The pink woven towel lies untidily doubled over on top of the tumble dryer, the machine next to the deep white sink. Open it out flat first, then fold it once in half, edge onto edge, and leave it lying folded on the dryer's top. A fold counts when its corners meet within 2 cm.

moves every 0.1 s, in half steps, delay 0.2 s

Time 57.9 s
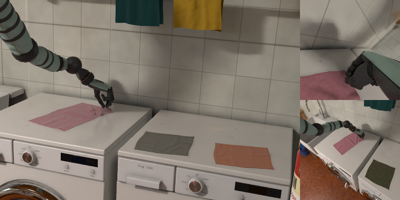C515 R457645739516599503596484521000t515539624i521552625m505551625r489540566l473538560e388569666

Rt500504500i500495499m500496500
R498506496t500504500
Rt500505500
hold
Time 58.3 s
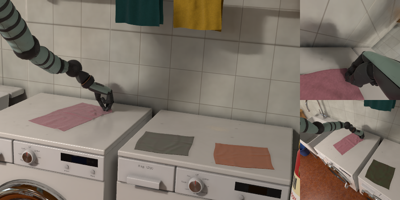C515 R457646739516599504596484521000t515542625i521552626m505549626r489540566l473538560e388568667

R500508496499500503500i500496499m500498499
R504508495497500506500t501500500i500501500m500502499
R509506495496500509500t501501499i500499499m500501498
R510508497497500508500t501497499i500504500m500505499
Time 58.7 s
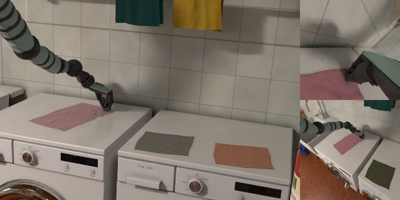C515 R458646740513599503597487521000t514541626i521552626m505551626r489540566l473538560e389567668

R508508498498500505500t501502498i500500499m500500499
R508508498498500505500t501499498i500504500m500503500
R508506498t501501499m500501500
R507506496499500503500t501497499i501508500m500505500
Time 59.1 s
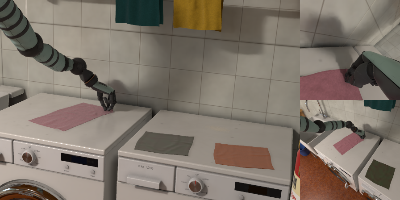C515 R459646740509600502597491521000t514539624i521550625m505553625r489540566l473538560e392565669

R505504497499498503500t501500499i501506500m500502500
R508504498499498503500t501496500i501507499m500505500
R509504500499500503500t501497500i500503499m500502500
R509502500t500493501i501505500m500505500
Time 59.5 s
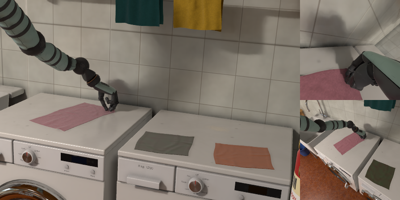C515 R461647740507600502597493521003t515538623i521556625m505557625r489540566l473538560e394564670

Rt501490500i501507500m500507500
R502504499t500486500i501510500m500510500
Rt500482500i501510500m500510500
Rt500484500
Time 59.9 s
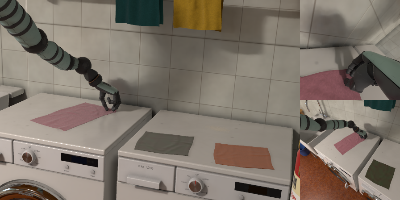C515 R462647740506600502598494521019t516530623i522564625m505565625r489540566l473538560e395562671

R496504497t500488500
Rt499492501
Rt499502501i500499500m500499500
Rt500510500i500497499m500496499r500500498l500500498
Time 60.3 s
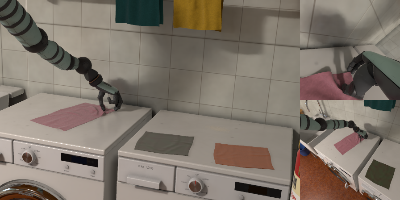C515 R462646740506600502598494521039t516517623i523571625m505571625r489540566l473538560e395562671

Rt500515499i500495499m500495499r500500497
Rr500500497l500500497
Rt500508499i500497500m500497499r500500497
Rt500502500m500498500r500500497l500500498
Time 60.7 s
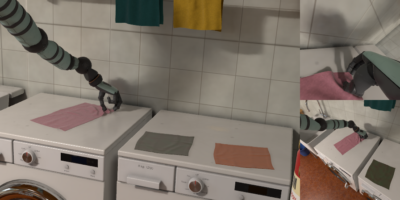C515 R462647740506600502598494521021t515530622i522566624m505566624r489540563l473538557e395562671

Rt500498501m500499500r500500497l500500498
Rm500500501r500500497l500500498
R499494498t500496502i500500501r500501498l500501498
R499478498r500501500l500501500
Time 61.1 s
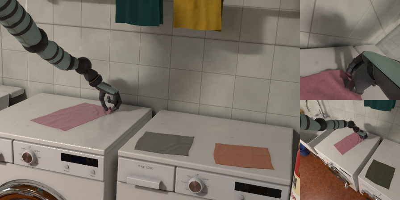C515 R462647740506600502598494521019t515531622i522565624m505565624r489540560l473538555e395562671

R496464497r500501502
R495454496500498500500t500495500i500505500m500505500r500499506l500499505
R493462486500490500500t500496500m500505501r500499506
R490474480500478500500t500496500i500505500m500505501
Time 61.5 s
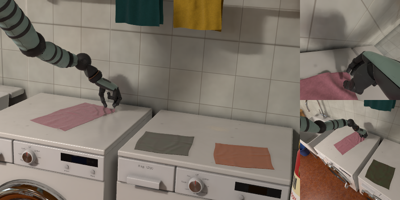C515 R462640739506600502597494522025t515527624i522566625m505566625r489541562l473538556e393567667

R486484473499470498500i500502500m500502500
R485486472501466497500l500500501
R484488470502466499500t500501500
R483490468502468499500t500501500m500499500
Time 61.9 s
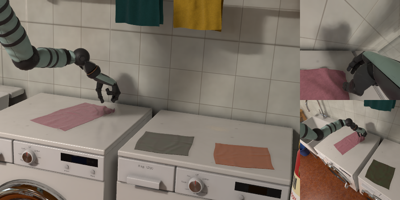C515 R459635734506600503591493542033t515523624i523571625m505571625r489540566l473537559e389579653

R482490471501468497500t500502500
R482490469501466497500t500506499i500497500m500498500r500500499l500500499
R487492475502474499500t499500500i500499500m500500501r500500501l500501500
R494496488t500498500l500501500
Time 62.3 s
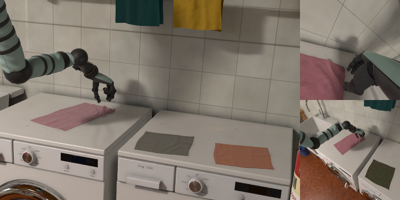C515 R455632728507600505577491563030t515525624i523570625m505570625r489540566l473537560e387587638

Rr500500501l500500501
Rm500500499
hold
R505502506500506500500t500503500i500497500m500497499
